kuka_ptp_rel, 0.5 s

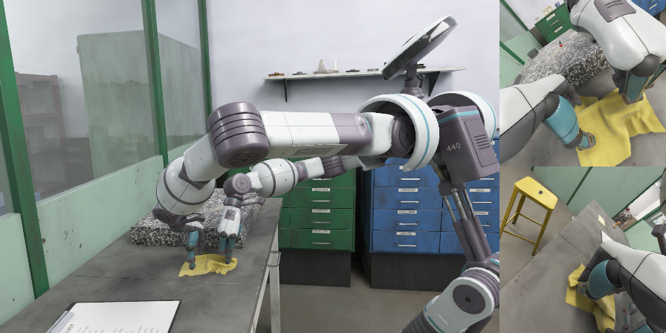R joints 92 -20 -91 67 94 -56 -58, 442 528 870, 10 14 -98, -70 72 3, 0, tips 21 47 154, 26 66 156, 9 56 79. L joints 17 98 -26 96 140 -38 -73, 530 601 860, -3 -4 -100, -71 71 0, 51, tips 22 -9 153, 21 -107 155, 8 -54 93. Torso joints 473. Camera -532 1104 1401, 80 -56 -19, -58 -81 -4

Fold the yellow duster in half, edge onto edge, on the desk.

R: PTP_REL {A1 -0.01, A2 0.02, A3 -0.01, A4 0.05, A5 -0.03, A6 0.02, A7 0.04}
L: PTP_REL {A1 -0.62, A2 0.98, A3 -0.45, A4 0.75, A5 0.22, A6 2.63, A7 2.57}
L: GRIP(80.8)
L: SET_thumb({thumb_x 0.2, thumb_y 11.0, thumb_z -1.0})
L: SET_index({index_x 0.3, index_y -11.1, index_z -1.6})
